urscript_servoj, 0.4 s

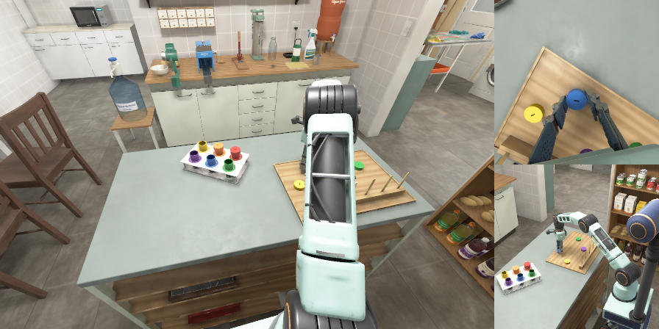R joints 21 55 -10 61 9 64 -79, 608 -283 49, 0 0 -100, 74 -67 0, 43. Torso joints 379. Base. Camera 1 115 643, 72 -17 -67, -23 -97 0
servoj([0.3619, 0.9646, -0.1822, 1.0727, 0.1642, 1.1170, -1.3752])
rq_move(175)
set_torso([0.379])
set_base([0.000, 0.000, 0.0000])

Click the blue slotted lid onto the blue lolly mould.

servoj([0.1826, 0.8841, -0.2571, 1.1281, 0.2049, 1.1657, -1.0547])
rq_move(203)
set_torso([0.381])
